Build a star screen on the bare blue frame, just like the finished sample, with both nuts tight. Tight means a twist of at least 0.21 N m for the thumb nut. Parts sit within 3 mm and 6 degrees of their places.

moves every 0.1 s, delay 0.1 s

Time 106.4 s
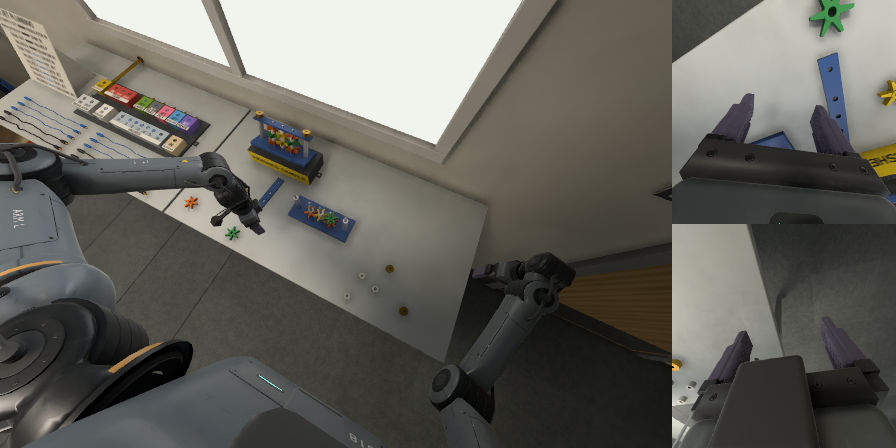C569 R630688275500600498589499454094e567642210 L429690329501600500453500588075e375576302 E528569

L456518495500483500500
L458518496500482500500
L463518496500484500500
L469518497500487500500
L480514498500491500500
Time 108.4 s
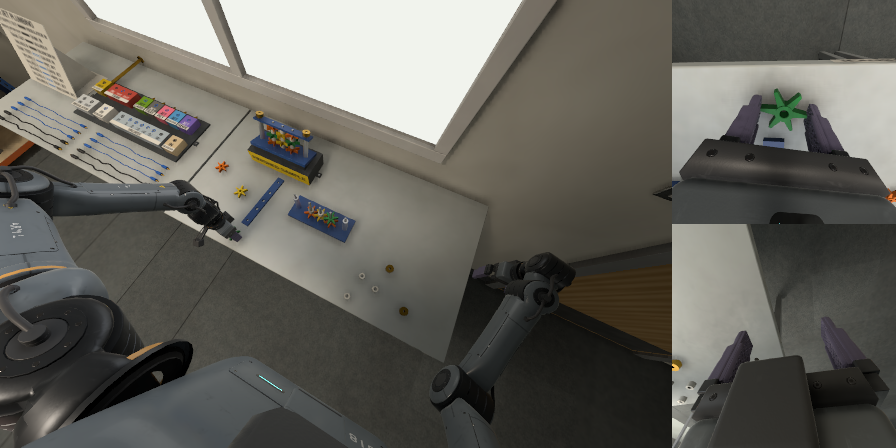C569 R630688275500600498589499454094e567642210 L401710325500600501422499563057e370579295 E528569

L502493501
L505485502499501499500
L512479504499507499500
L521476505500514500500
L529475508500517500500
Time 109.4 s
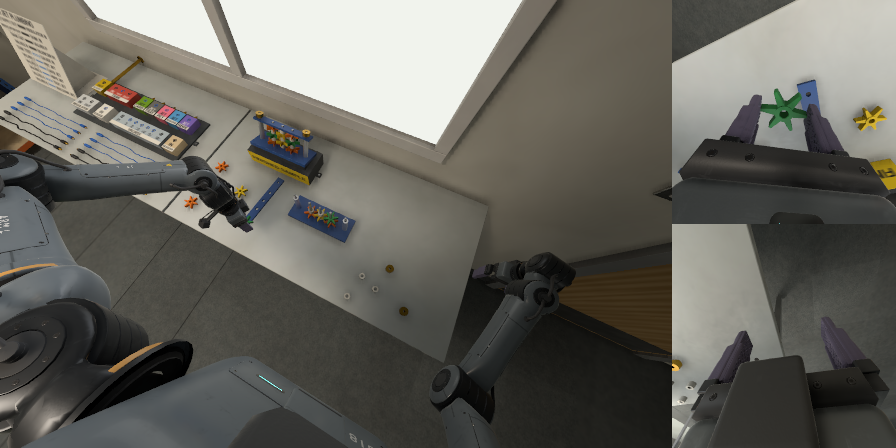C569 R630688275500600498589499454094e568642210 L421692331501600500452500588057e373575299 E528569

L537485509499518500500
L536486509500518500500
L536487510500518500500
L536486510500518500500
L537487511500517500500
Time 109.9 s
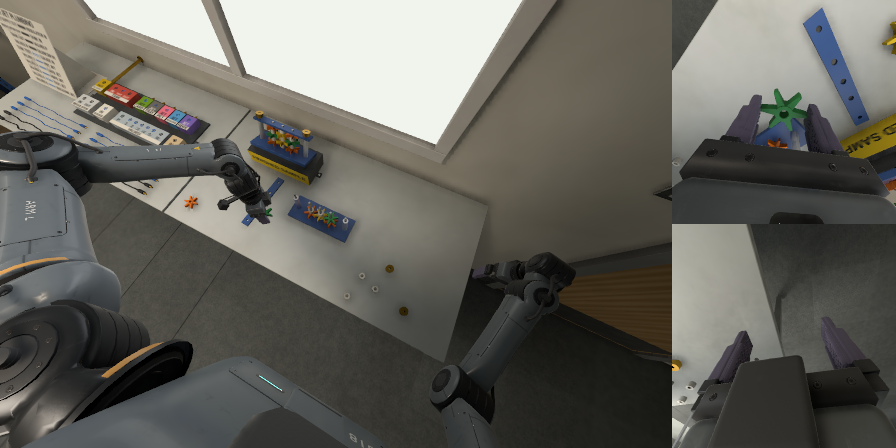C569 R630688275500600498589499454094e568642210 L442684336501600500484500599057e384576309 E528569

L537488511500517500500
L538488511500518500500
L538489511500518500500e533495517
L538493510500517500500
L537498511501517500500
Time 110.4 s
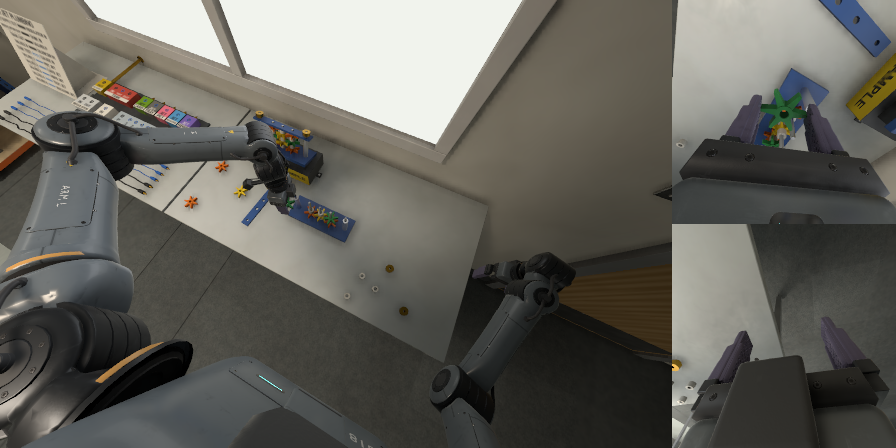C569 R630688275500600498589499454094e568642210 L462677342501600500518500598057e400575319 E528569

L534504509500517500500
L529509508500515500500
L518511505501510500500
L507510501501505500500
hold
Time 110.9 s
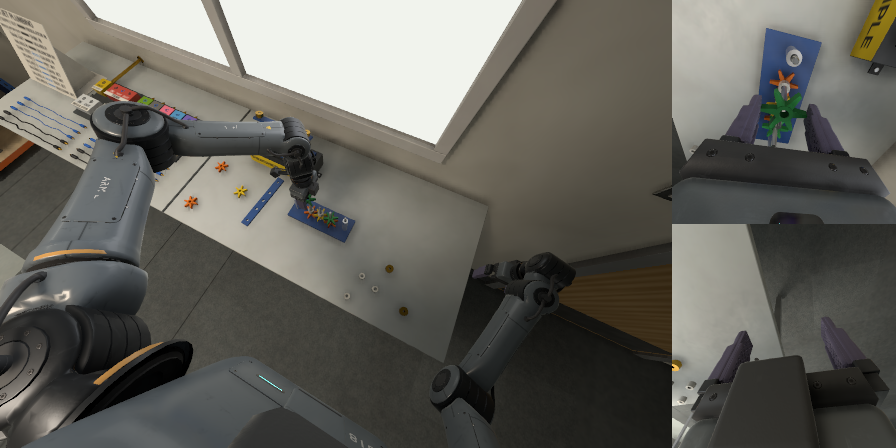C569 R630688275501600498589499454094e567642210 L479680346500600500545500589057e417577324 E528569

L500502500
hold
hold
hold
L500501499
L500503499499500500500
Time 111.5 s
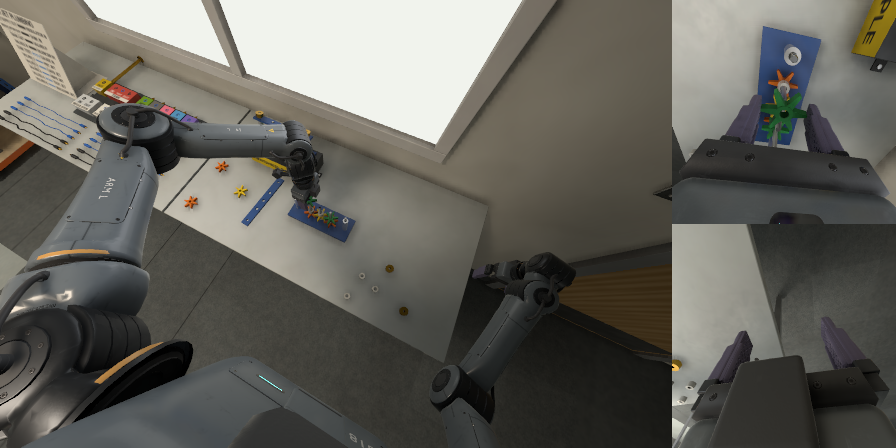C569 R630688275500600498589499454094e567642210 L479681346500600501546499589057e418578324 E528569

L500505499
L500505500
L500504500
L499504500
hold
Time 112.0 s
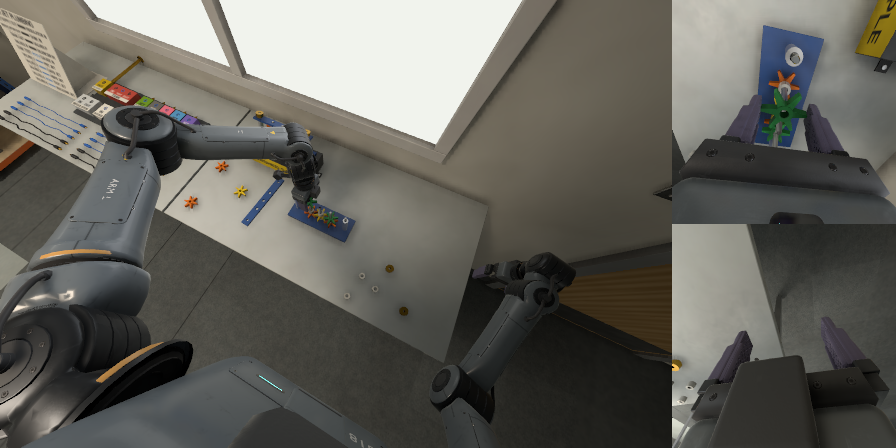C569 R630688275500600498589499454094e567642210 L479683346500600500546500589057e418579324 E528569

hold
hold
L500509499
L500518499
L500525499
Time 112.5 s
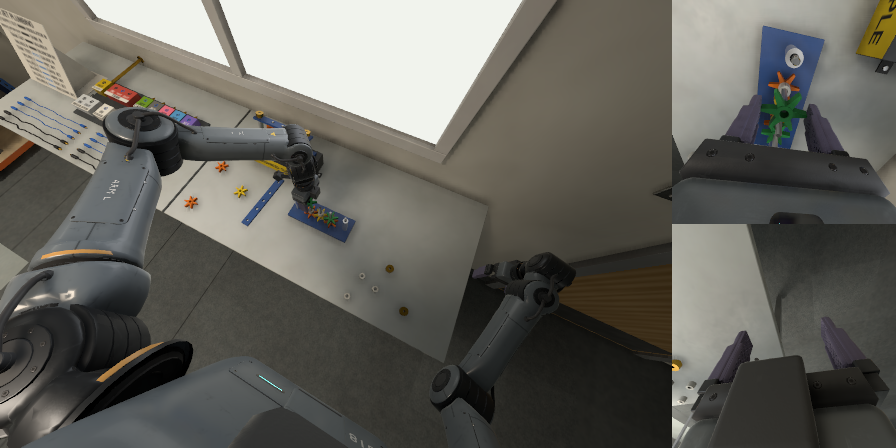C569 R630688275500600498589499454094e568642210 L479685346500600500546500589057e419580324 E528569

L500528499
L501523499e508509499
L501515499500500500514
L501507499499500500513
hold
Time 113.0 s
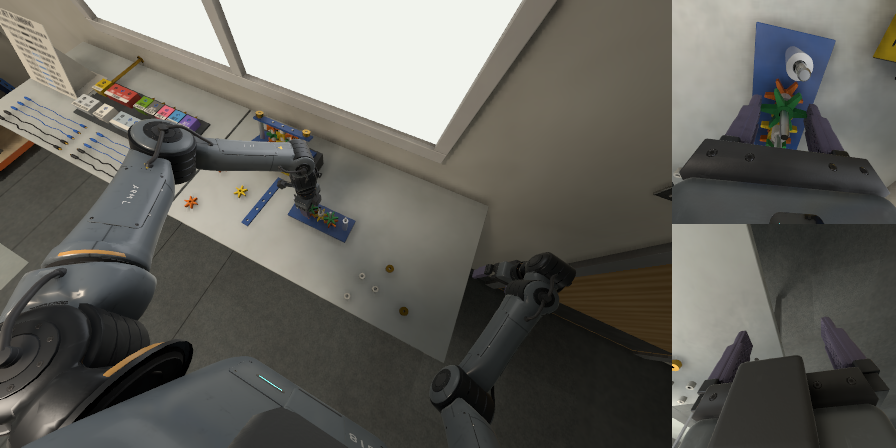C569 R630688275500600498589499454094e568642210 L479697346500600500546500589057e423586323 E528569

hold
hold
hold
hold
hold
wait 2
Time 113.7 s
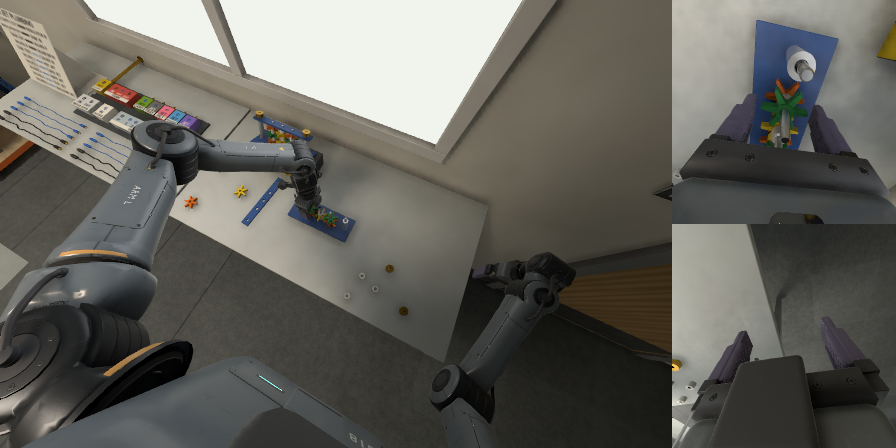C569 R630688275500600498589499454094e567642210 L479698345500600500546500589070e423586323 E528569

L499493501
L500485500501500500500
L502473498
L504465493
L512462484
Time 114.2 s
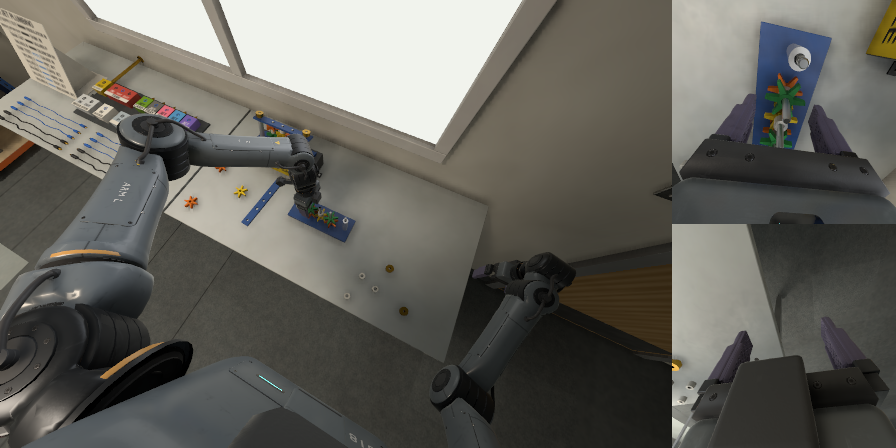C569 R630688275500600498589499454094e567642210 L480689345500600501546499589070e421583324 E528569

L520466474499500500469
L526477467e511492503
L529490463e519498503
L530502459e525506502
L531510458e530511501
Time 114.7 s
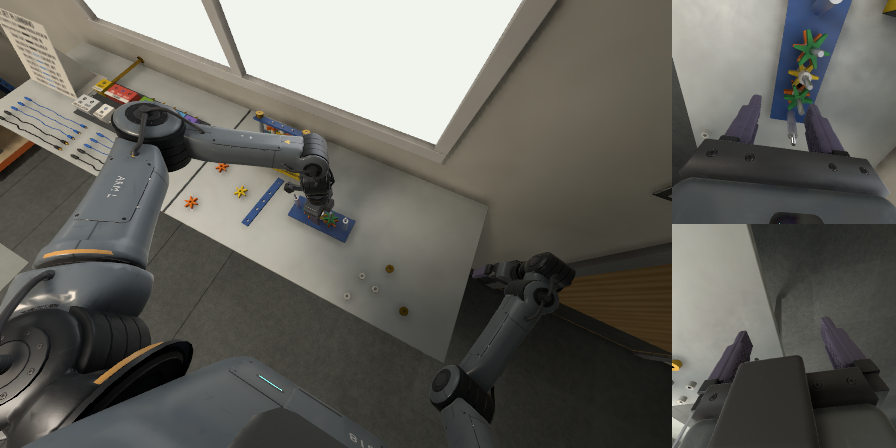C569 R630688275500600498589499454094e568642210 L492677328500600500546499589050e424577325 E528569

L530516460e532514499
L529518463
L528520464
L528521464
L528521464
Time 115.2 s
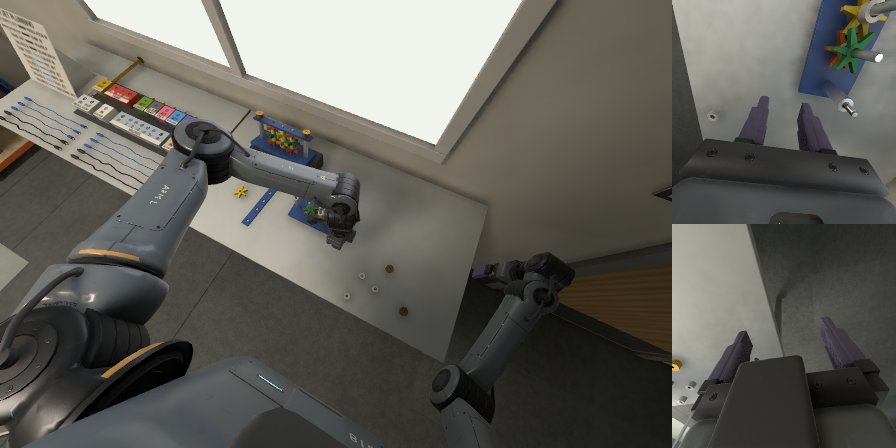C569 R630688275500600498589499454094e568642210 L508686307500600500546500589039e441586324 E528569

L528521464
L527522465
L525522466e533517484
L521521471e529513485
L517519478e521513486
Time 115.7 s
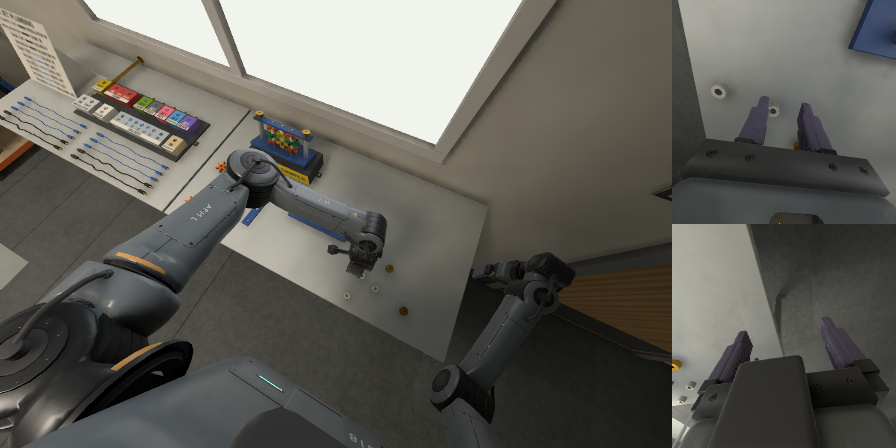C569 R630688275500600498589499454094e567642210 L522698288500600500546500589039e460597316 E528569

L510514487
L505509494
L501505498
hold
hold
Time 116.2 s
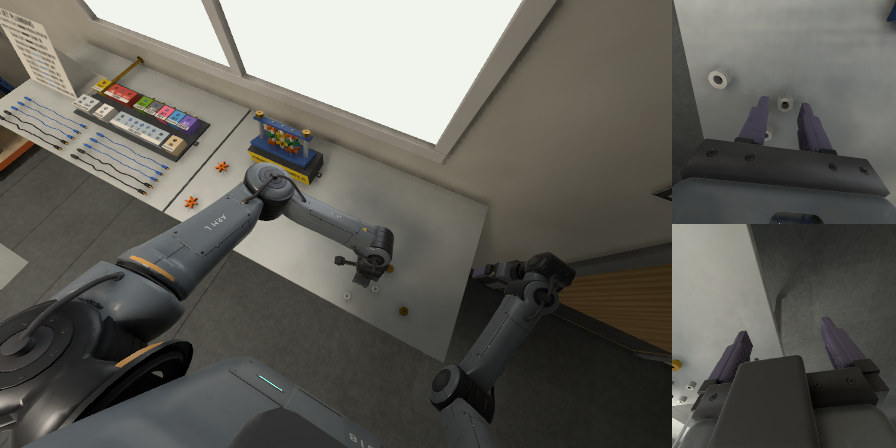C569 R630688275500600498589499454094e567642210 L526704282500600500546500589039e467601311 E528569

hold
L502506501
L502513501500501500488
L501515500
L501513500
L500507500
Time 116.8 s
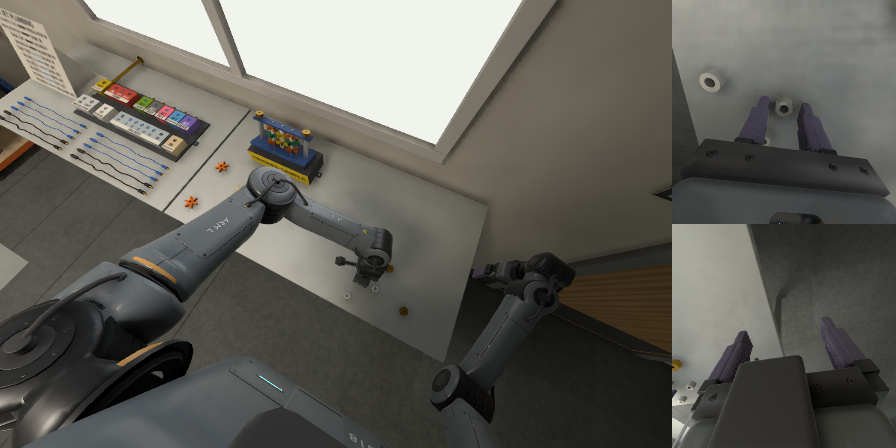C569 R630688275500600498589499454094e567642210 L527708283500600500547500589039e468603309 E528569

hold
hold
L500500500500500500489
hold
hold
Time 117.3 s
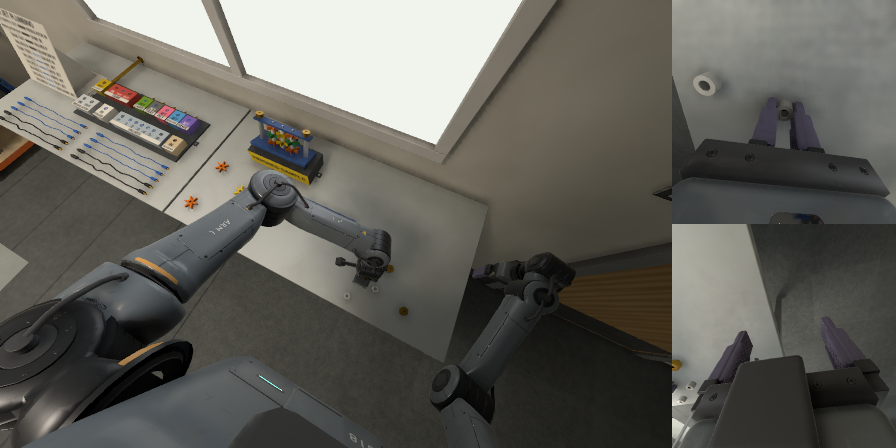C569 R630688275500600498589499454094e567642210 L527710283500600500547500588020e468604309 E528569

hold
L499494501
L498486503
L495477511
L491471518
L486468527
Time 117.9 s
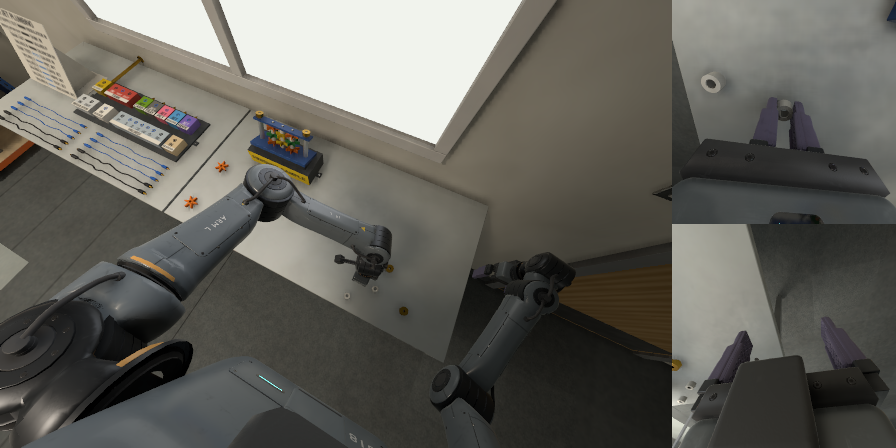C569 R630688275500600498589499454094e567642210 L526704285500600500547500588020e466601311 E528569

L482469532500500500500
L480472535e473475518
L479475536
L478477537
L478478537
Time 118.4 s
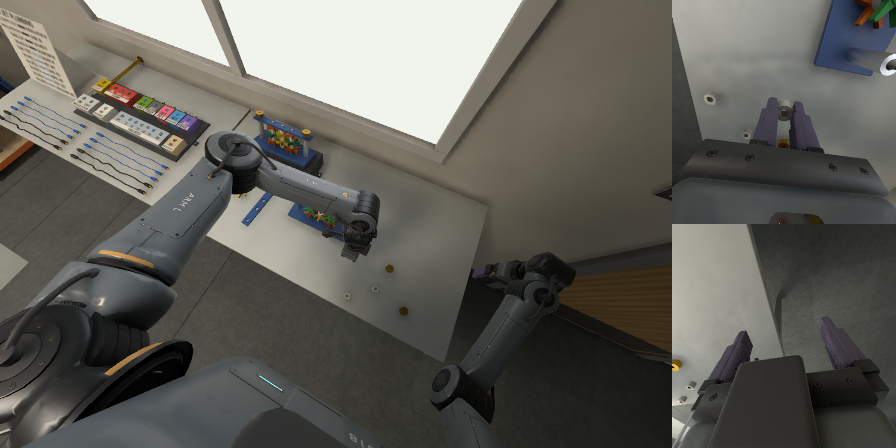C569 R630688275500600498589499454094e567642210 L517688302501600500547499588020e452589321 E528569

L478480538
L479481539
L479485541
L480489540
L483500533
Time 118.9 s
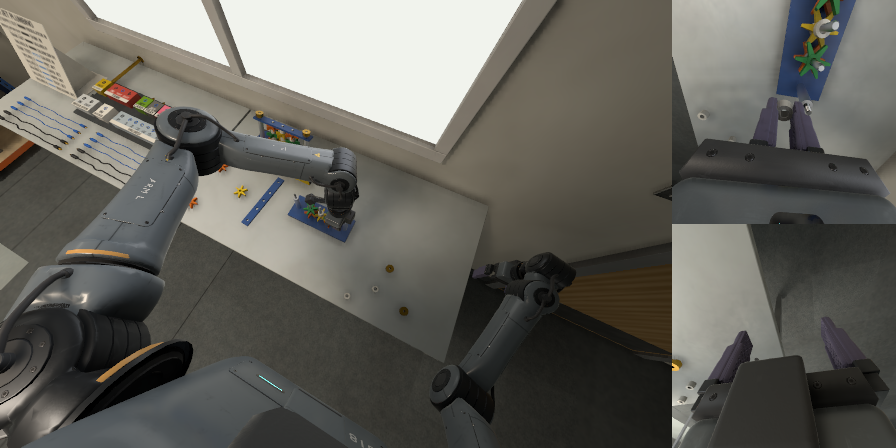C569 R630688275500600498589499454094e567642210 L505677324501600500547500588020e437580325 E528569

L487510525501499500500e493499500
L492513514
L498510506
hold
hold
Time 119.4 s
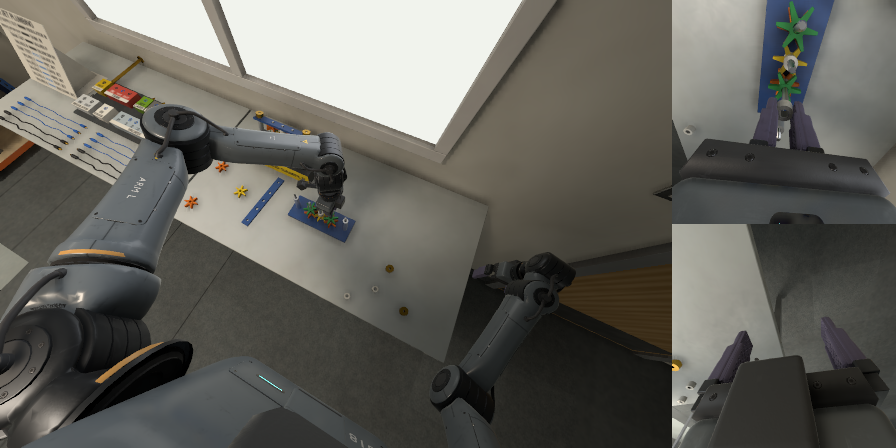C569 R630688275500600498589499454094e567642210 L499681335500600501546499589020e433580325 E528569

L500500500
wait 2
L499501501
L499501502499500500500
L499503502
L500504501
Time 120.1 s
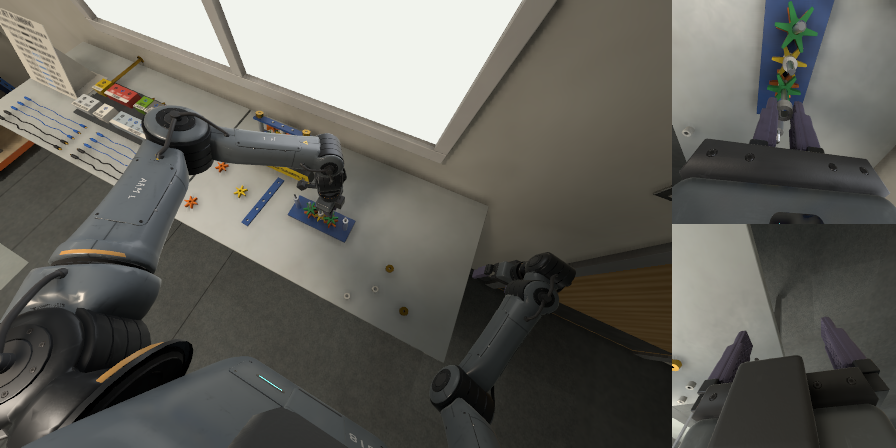C569 R630688275500600498589499454094e567642210 L499681336501600500546500589020e433580325 E528569

L500505500
L499505499
L499504500
L500503500
L500503500
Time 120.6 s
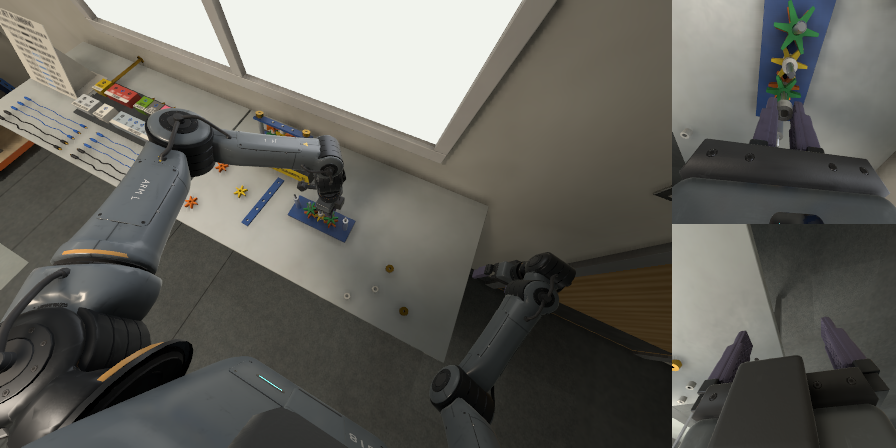C569 R630688275500600498589499454094e567642210 L498684336501600500546500589020e434581325 E528569

hold
hold
hold
L499511500
L499523500
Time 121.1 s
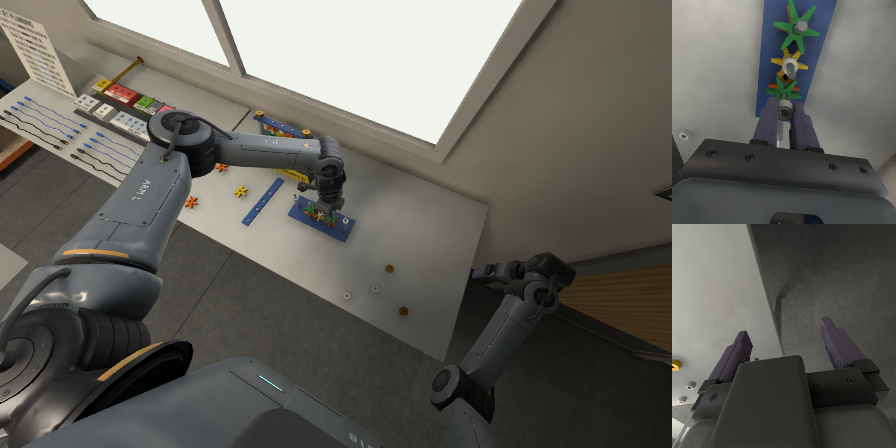C569 R630688275500600498589499454094e567642210 L498686336501600500546500589020e434583325 E528569

L499524501
L499518501501500501514
L499510501
hold
hold
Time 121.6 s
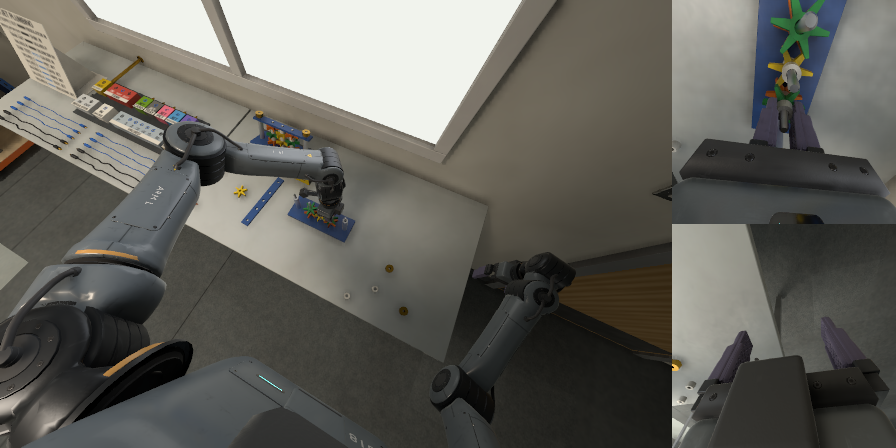C569 R630688275500600498589499454094e567642210 L498694336500600500546500589021e436587324 E528569

hold
hold
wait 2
L500493500
L500484500500500500505
L501472501
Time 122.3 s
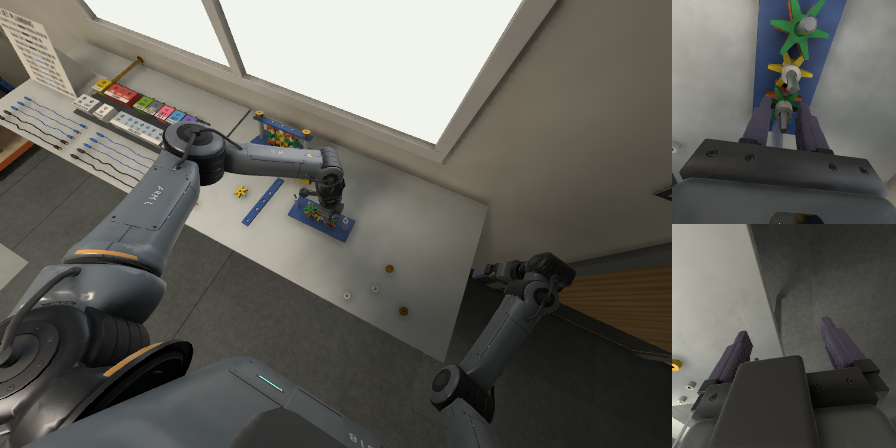C569 R630688275500600498589499454094e567642210 L498693336500600500546500589034e436586324 E528569

L501465499e492480504
L503467489e495480504
L505475475
L508486461
L511495453
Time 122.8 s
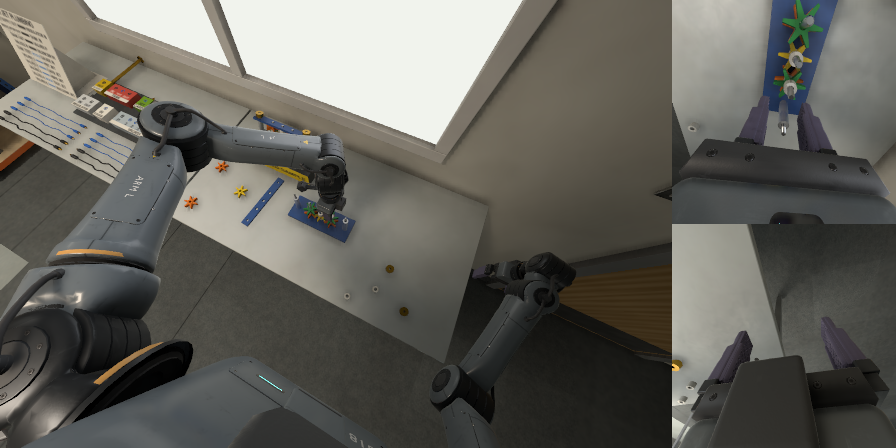C569 R630688275500600498589499454094e568642210 L500677331500600501546499589039e433578325 E528569

L511502450
L510506450e519501499
L509508450e523499499
L510508450e524506497
L510512451e526515494
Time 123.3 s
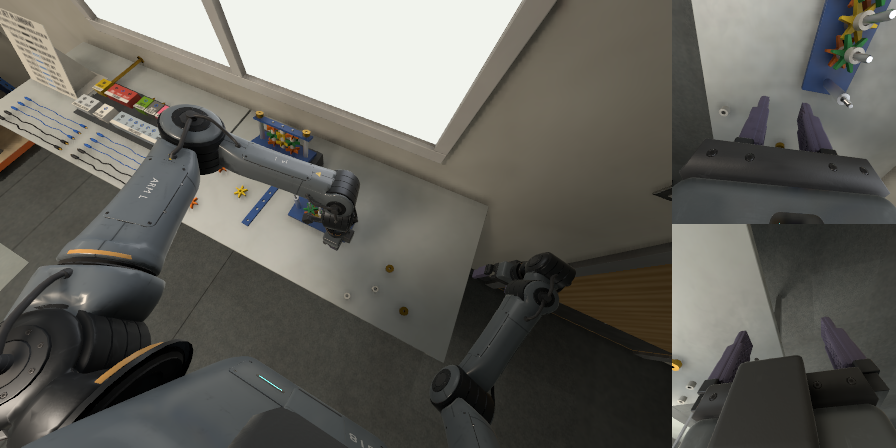C569 R630688275500600498589499454094e568642210 L505679301500600501546499589039e444581324 E528569

L510515452e527518492
L510518453e528520490
L511520454
L510526458
L508531464
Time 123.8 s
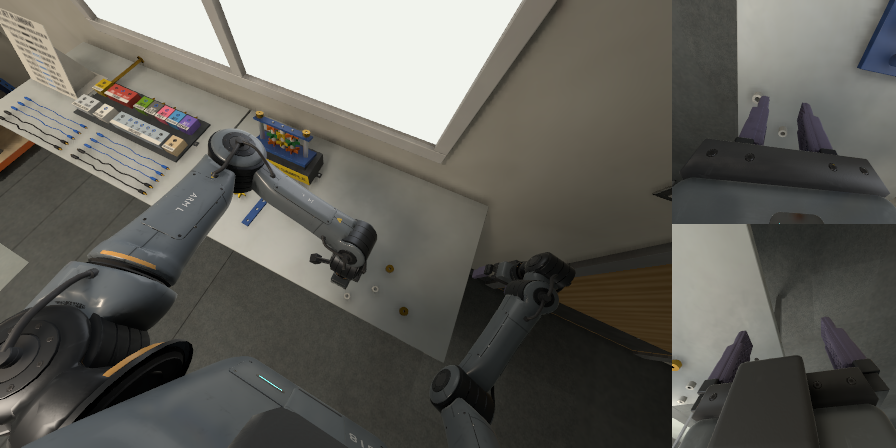C569 R630688275500600498589499454094e568642210 L510687278500600501546500589039e457590319 E528569

L505532474
L502530485
L500522494
L500513499500501499500
L500505500
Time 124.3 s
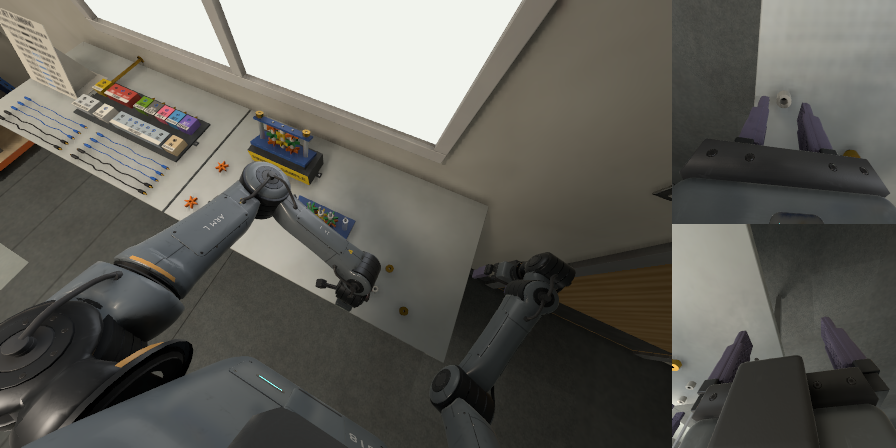C569 R630688275500600498589499454094e567642210 L513703265500600500546500589039e464602312 E528569

L500501500
hold
hold
L500506500
L500512501500500500488
L501514500
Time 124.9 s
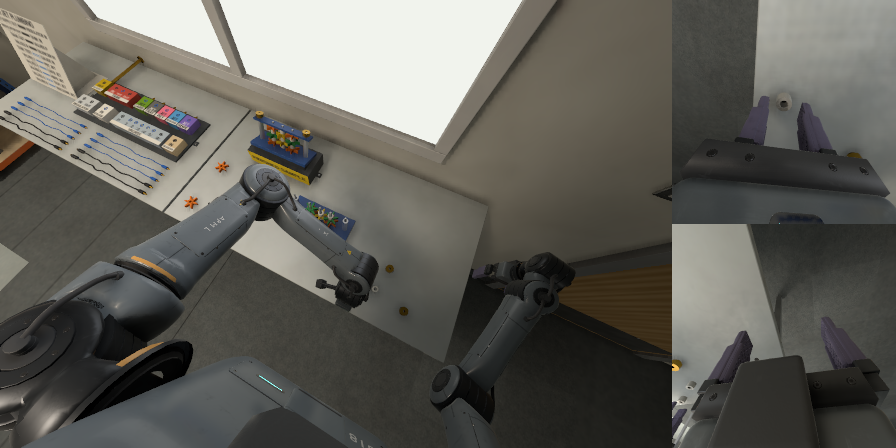C569 R630688275500600498589499454094e567642210 L513705265501600500546499589039e464603311 E528569

L501513500
hold
L500502500
hold
L500500500500500500490
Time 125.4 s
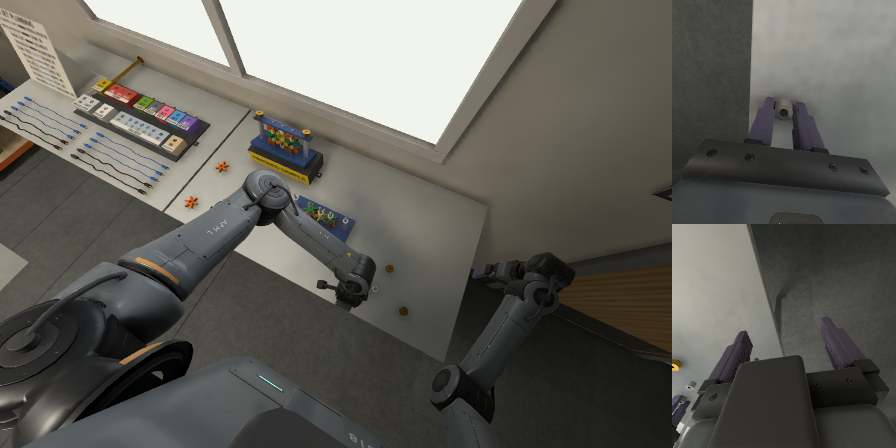C569 R630688275500600498589499454094e567642210 L513710265500600500547499588027e464606310 E528569

Le502497501
L500500500
hold
hold
hold
L499493501
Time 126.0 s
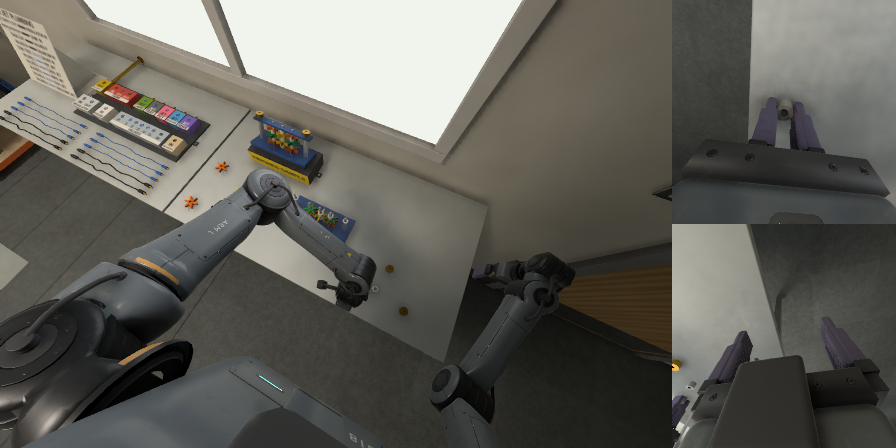C569 R630688275500600498589499454094e567642210 L513710265500600500547499588021e464605310 E528569

L498484504
L494475513
L489469523
L484470534
L481473542
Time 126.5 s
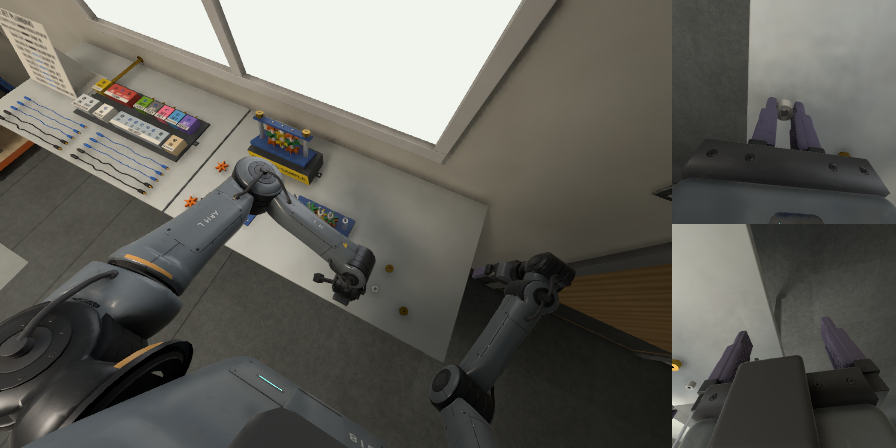C569 R630688275500600498589499454094e567642210 L510700271501600500547499588021e460599315 E528569

L480478546e465472518
L480481547e465473514
L480483548
L480485550500499500500
L480488551
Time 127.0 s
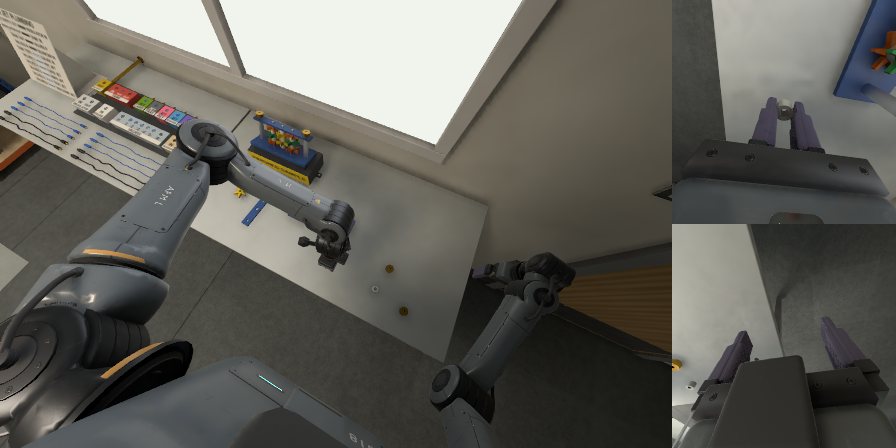C569 R630688275500600498589499454094e567642210 L500688296501600500547499588021e440585324 E528569

L480490551
L479492550
L477493549e477486500
L477493549e483486500
L479493548
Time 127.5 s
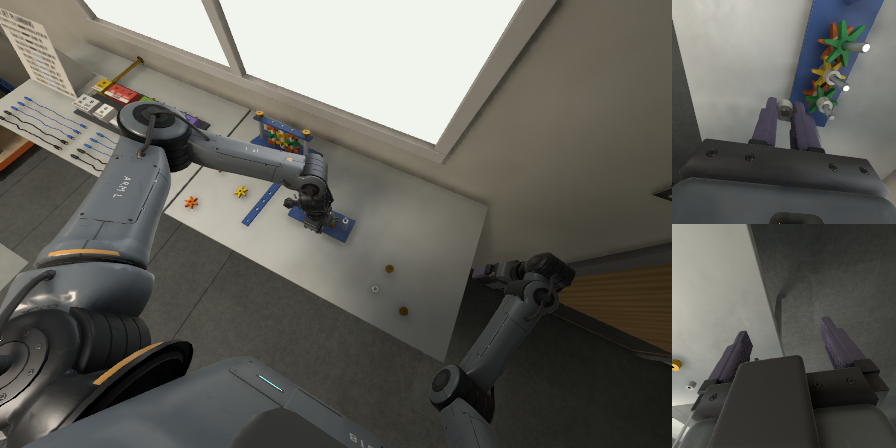C569 R630688275500600498589499454094e567642210 L488682324500600500546500589021e424577325 E528569

L482496543
L485499536
L489502524
L494504512
hold
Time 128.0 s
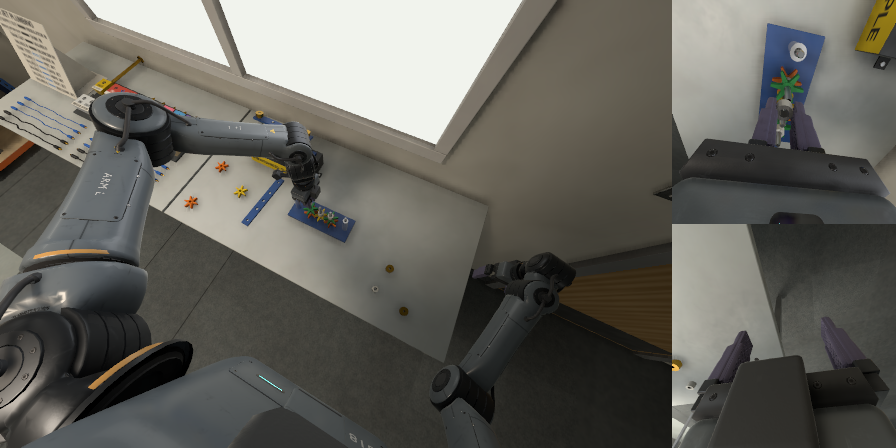C569 R630688275500600498589499454094e568642210 L479680345501600500546500589021e419573325 E528569

L500501501
hold
L500500500
hold
L501501499
L502501499
